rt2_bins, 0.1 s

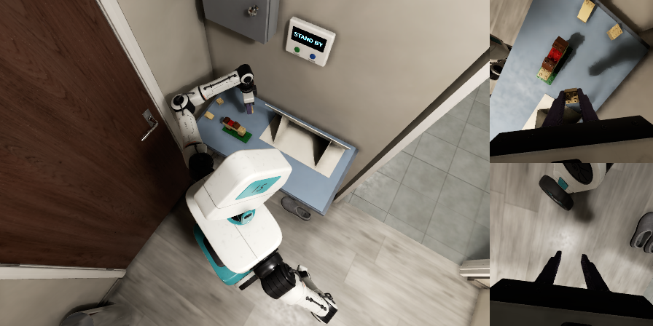R 190 -340 440, 0 0 -100, 87 50 0, 50. L 435 469 1003, 5 -2 -100, 43 90 0, 31. Base. Camera -14 -182 2128, 21 34 -92, 82 -57 -2

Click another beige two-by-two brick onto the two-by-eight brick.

0 128 128 128 128 128 128 155 123 126 128 128 127 116 255 128 128 128
